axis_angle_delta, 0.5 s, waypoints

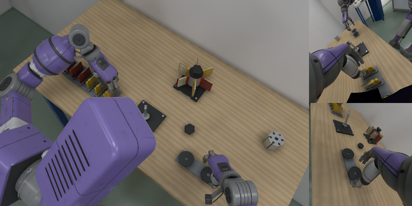R 438 -240 912, 1 1 -100, 71 71 1, 73, tips 15 3 125, 24 91 126, 6 91 125, -10 40 66. L 467 253 945, 0 0 -100, 0 100 0, 22, tips 15 -28 124, 24 -66 125, 6 -65 125, -10 -40 66. Base. Camera 115 -203 1852, 39 26 -88, 60 -80 3

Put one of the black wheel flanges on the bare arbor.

right position: 0.3 0.1 -3.4; rotation: 0.52 -0.57 -0.63 0.8; gripper: 7.4; thumb: 0.0 0.0 0.0; index: 0.0 0.0 0.0; middle: 0.0 0.0 0.0; ring: 0.0 0.0 0.0
left position: 0.0 0.0 0.0; gripper: 2.2; thumb: 0.0 0.0 0.0; index: 0.0 0.0 0.0; middle: 0.0 0.0 0.0; ring: 0.0 0.1 -0.1
